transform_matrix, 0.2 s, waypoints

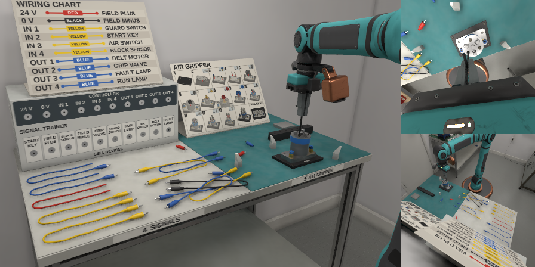R 572 -8 174, 0 -1 -100, 22 -98 0, 4. Base. Camera -397 497 485, 92 -17 -35, -17 -98 2
matrix: 0.975 0.221 -0.004 0.572 0.221 -0.975 -0.005 -0.008 -0.005 0.004 -1.000 0.174; gripper: 0.004
base: 0.000 0.000 0.000

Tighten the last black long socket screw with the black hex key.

matrix: 0.957 0.289 -0.004 0.572 0.289 -0.957 -0.005 -0.008 -0.006 0.004 -1.000 0.179; gripper: 0.000
